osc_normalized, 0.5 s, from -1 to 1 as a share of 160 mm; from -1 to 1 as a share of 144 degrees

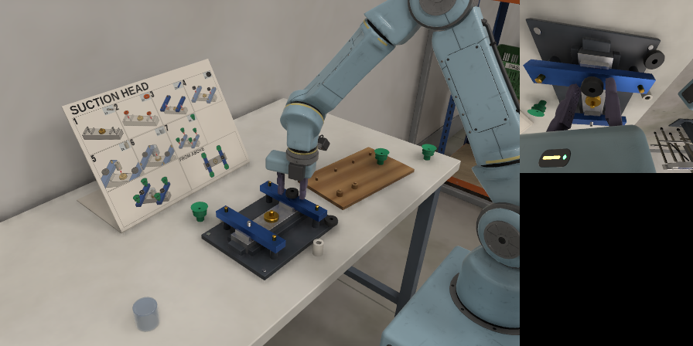R 488 61 936, 0 0 -100, -94 -33 0, 40. Base. Camera -38 772 1535, 57 -63 -53, -74 -67 0

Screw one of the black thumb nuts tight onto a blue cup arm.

[0.081, -0.046, 0.003, -0.001, 0.000, 0.341, -0.10, 0.000, 0.000, 0.000]
